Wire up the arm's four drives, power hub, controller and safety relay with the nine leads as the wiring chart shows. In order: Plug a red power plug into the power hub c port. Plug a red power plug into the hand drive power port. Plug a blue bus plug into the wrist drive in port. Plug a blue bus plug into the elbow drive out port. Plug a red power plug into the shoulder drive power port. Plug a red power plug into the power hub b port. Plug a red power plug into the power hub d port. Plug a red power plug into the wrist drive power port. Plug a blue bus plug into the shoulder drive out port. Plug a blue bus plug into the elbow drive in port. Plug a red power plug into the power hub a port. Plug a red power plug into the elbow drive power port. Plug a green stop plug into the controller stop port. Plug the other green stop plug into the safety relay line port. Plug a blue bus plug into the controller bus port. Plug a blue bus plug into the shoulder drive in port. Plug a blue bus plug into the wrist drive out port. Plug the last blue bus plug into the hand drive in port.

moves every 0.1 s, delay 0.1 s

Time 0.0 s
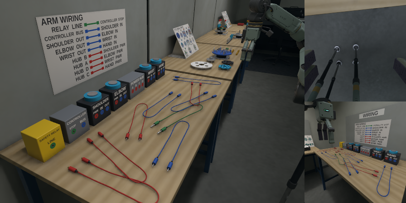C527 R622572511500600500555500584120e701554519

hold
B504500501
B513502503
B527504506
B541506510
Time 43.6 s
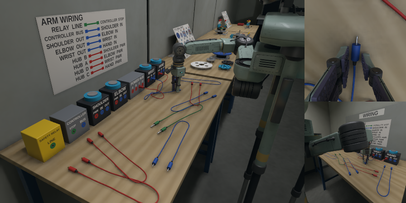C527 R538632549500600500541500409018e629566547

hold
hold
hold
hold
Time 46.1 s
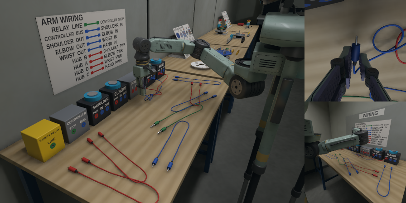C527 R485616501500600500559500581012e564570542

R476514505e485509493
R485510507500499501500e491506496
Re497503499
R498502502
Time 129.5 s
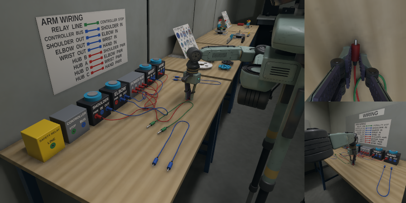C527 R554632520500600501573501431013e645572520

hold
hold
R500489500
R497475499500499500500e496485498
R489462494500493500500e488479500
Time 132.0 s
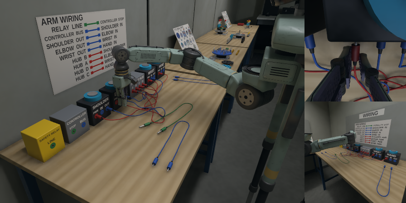C527 R464622484500600500546500589012e549574511

hold
R497500503500497500500
R494501506500495500500
R493502506
R494502504
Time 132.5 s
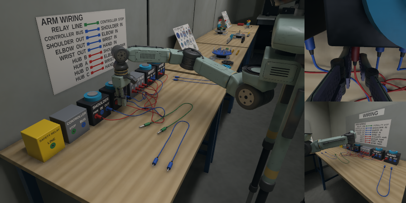C527 R463622485500600500543500590012e548574510

R494501503
R494500504
R493501504500500501500
R493501505
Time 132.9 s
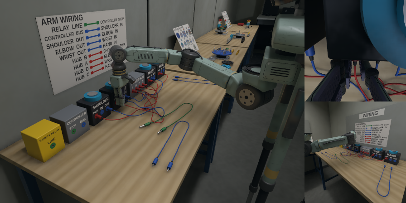C527 R460622486501600500542500591012e546575509

R492501505501500502500
R492501505
R493500504501500502500
R494501504
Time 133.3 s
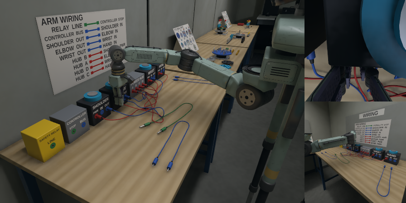C527 R459622487501600500542500591012e545575508

R497500502
R500500501501501501500
R501500501
R501500501500500500500
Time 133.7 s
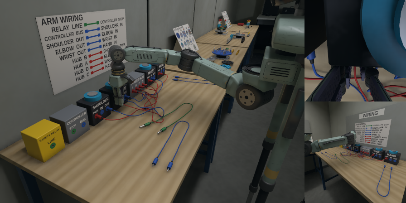C527 R459622487500600500542500591012e546575508

hold
hold
R500500501500500500517
hold
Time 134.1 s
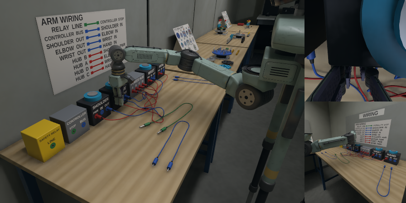C527 R459622487500600500542500591012e546575508

hold
hold
hold
hold
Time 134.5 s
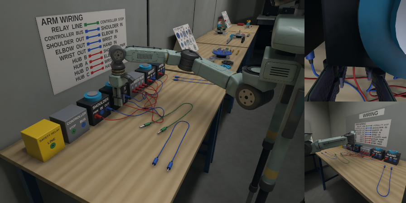C527 R459622487500600500542500591030e546575509

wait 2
R505494498
R511488496e509490505
R523480495500501500500
R533477495
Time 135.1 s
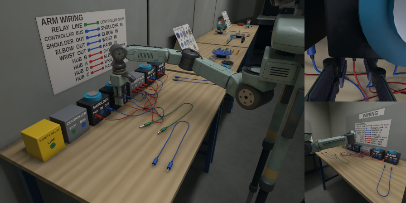C527 R461620486500600500542500591030e547574509

R541479498500502500500
R543484503500503500500e534490519
R535491505500503499500
R523496505499503499500
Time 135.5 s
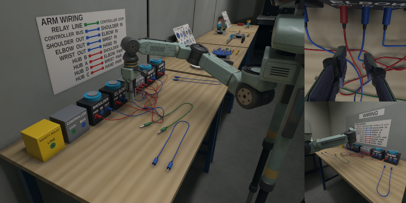C527 R477612485499600501544500590030e560569517

R512499503
hold
hold
hold
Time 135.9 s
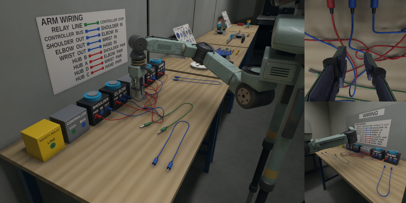C527 R483611487499600500547500588030e565569520

hold
hold
B500504500
B500509500
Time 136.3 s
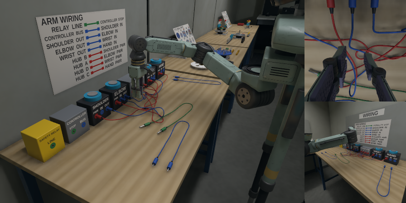C527 R483611487500600500547500588030e565569520

B500516500
B500522500
B500528499
B500533499
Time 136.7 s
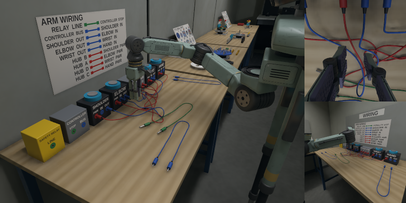C527 R480611481500600500547500588030e562569515

B499536500
B499540500
B500542500
B500544499
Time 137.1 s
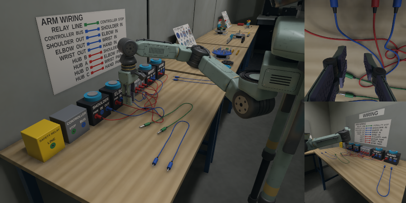C527 R473611467500600500547500588030e556569502

B500542499
B499541499
B499539500
B500535500
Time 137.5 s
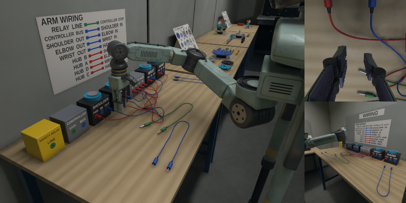C527 R465611451500600500547500588030e548569486

B500532500
B500527499
B500521500
B500514500
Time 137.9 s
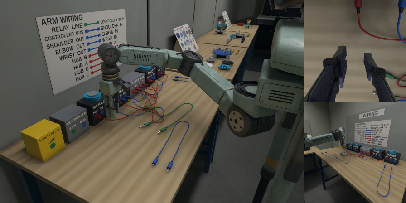C527 R459611440500600500547500588030e542569474

B500508500
hold
hold
hold
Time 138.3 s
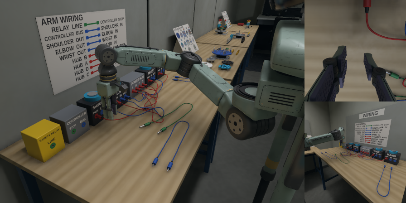C527 R458611438500600500547500588030e540569470

hold
hold
R506501503500493500500
R514503507500485500500
R522504510500475500500e523500510
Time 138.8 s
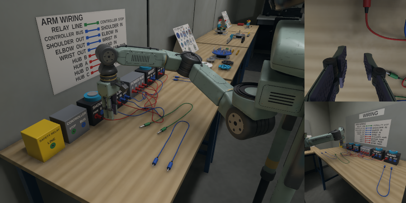C527 R458611438500600500544500590030e541569471

R528504511500468500500e530493510
R533503513500463500500e533498511
R536503515500461500500e536505512
R538504516500460500500e541499510
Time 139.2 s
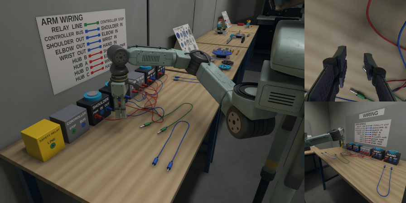C527 R470613443500600500502500600030e552569475

R540506517500462499500e543502509
R542509518500470499500e543509508
R543513518500479499500e544516507
R534512514500489499500e535512504
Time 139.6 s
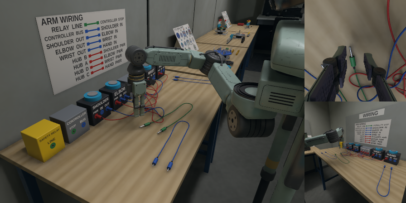C527 R486615450499600500452500588030e570571479

R521508508
R509504504
hold
hold
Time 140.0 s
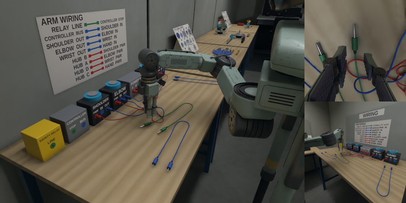C527 R496619454500600500444500583030e581575481

R500500500500500500500
R500501500
R501508500
R501517499500499500500
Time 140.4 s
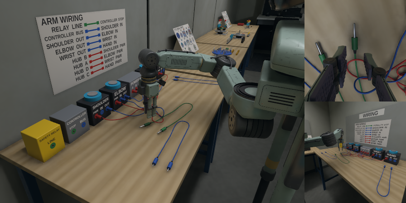C527 R496619454500600500444500583030e581575481

R500525499
R499528500500498500500
R500523500e501509501
R500515501
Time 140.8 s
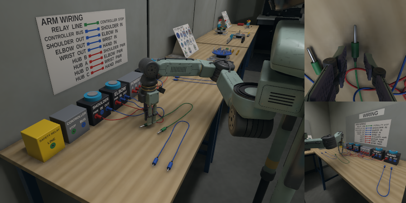C527 R496630454500600500442500581030e581580481

R500507501
hold
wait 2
R500500500500500500470
hold
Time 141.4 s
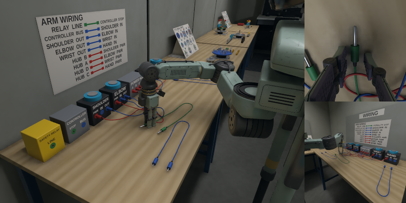C527 R496633454500600500442500581030e582582481

hold
hold
hold
hold
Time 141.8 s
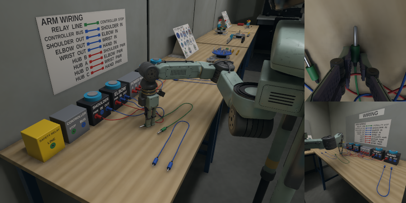C527 R496633454500600500442500581013e582582481

hold
hold
hold
hold
R500488501
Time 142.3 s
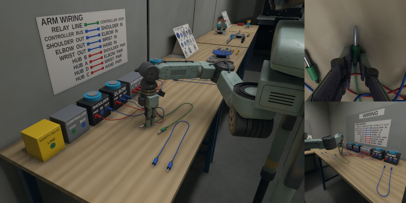C527 R496633454500600500442500581012e582582481

R499475502
R499459501e497478497
R500451499e501460493
R500455499e501458491
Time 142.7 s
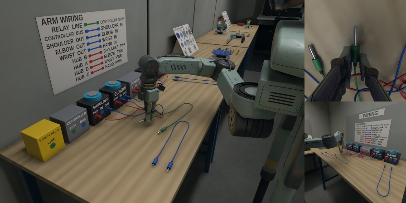C527 R496623454500600500442500581012e581577481

R500466499e501472493
R500484500
hold
R500500500
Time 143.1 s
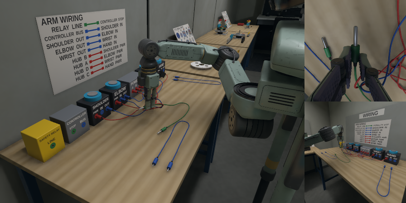C527 R496609454500600500442500581012e581565478

hold
R499500499500501500500
R493501496500504500500
R485502490500510500500
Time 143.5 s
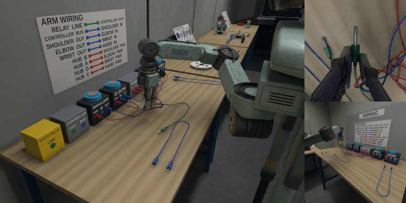C527 R496609454500600500442500582012e581565478

R473502479500517500500
R462502469500523500500e458484492
R455504463500526500500e450482488
R452506460500528501500e446486485
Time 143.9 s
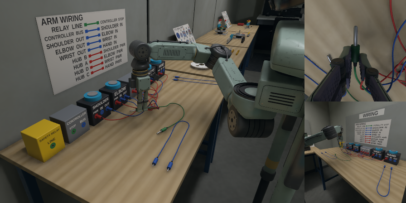C527 R486610446501600500461500592012e570562477

R451506460500528501500e442501485
R451506460500529501500e443507483
R452507462500529501500e447504479
R453508465500528501500e451500475
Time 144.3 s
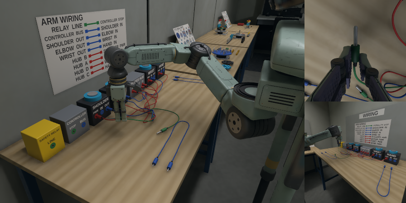C527 R466612430501600500501500600012e546560470

R452511468500527501500e454500472
R453515473500524501500e457504471
R457518485500517501500e464509476
R464518499500509502500
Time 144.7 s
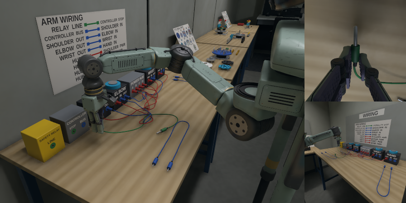C527 R446616416501600500539500592012e525560458

R475514506500504502500
R485509506
R493505504
hold
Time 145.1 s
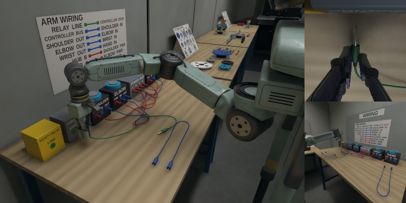C527 R435622416500600500546500589012e518564453

hold
hold
hold
R496501502500499499500
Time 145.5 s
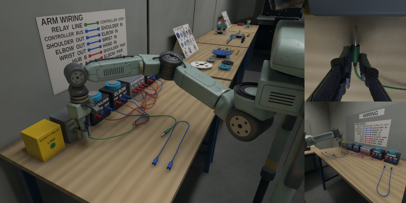C527 R435623417500600500546500589012e517565453

R493502504
R492502504
R493501503
R493500503
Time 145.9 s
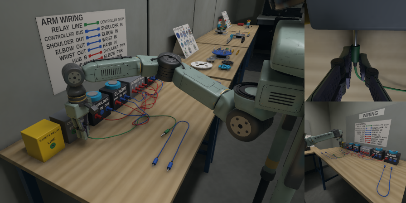C527 R432623418501600500546500589012e516566452

R493500504
R492500505
R492500505
R492500504
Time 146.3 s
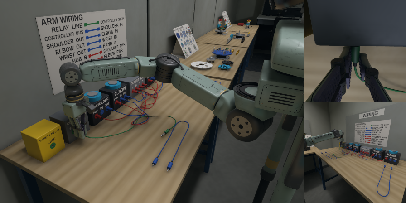C527 R429623419501600500545500589012e514567450

R491500504501500501500
R491500504
R490500505e496498494
R489500506501500502500
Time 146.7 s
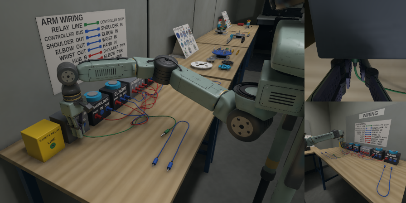C527 R427623421501600500545499589012e512568448

R490500506501500503500
R492500504
R494500503
R497500502500500501500
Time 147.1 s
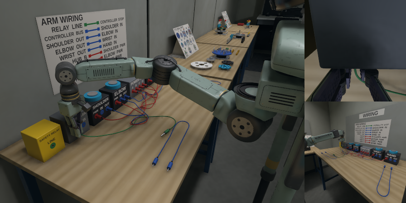C527 R425623422501600500545499589012e511567447

R501500500
hold
R501499500
R501499500
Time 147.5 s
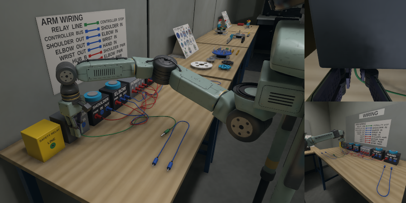C527 R425623422500600500545500589012e512567448

hold
R501499500500500499518
hold
hold
hold
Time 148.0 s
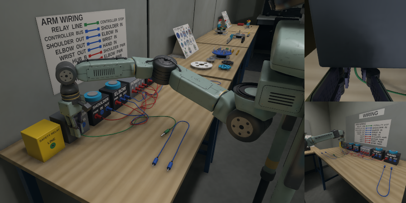C527 R425623422501600500545500590019e511567447

hold
hold
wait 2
R505494498
R512486496500499500500
